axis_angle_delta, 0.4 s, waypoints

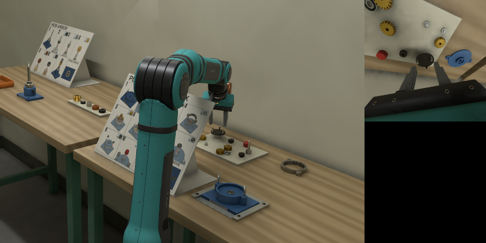R 666 -356 81, 32 -17 -93, 46 89 0, 44. Base. Camera -1027 165 696, 92 -21 -33, -20 -98 5

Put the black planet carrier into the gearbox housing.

position: 0.0 0.0 -2.4; rotation: 0.05 0.06 -1.00 1.0; gripper: 6.2
base: 0.0 0.0 0.0
